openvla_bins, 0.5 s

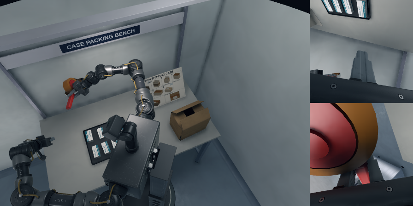R -591 -45 1491, -78 62 13, 53 52 67, 22. L -659 231 1358, 19 -10 98, -96 18 21, 0. Base. Camera 1649, 2 -55 -83

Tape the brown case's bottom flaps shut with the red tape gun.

96 131 79 60 133 156 0 128 128 128 128 128 128 0 128 128 128
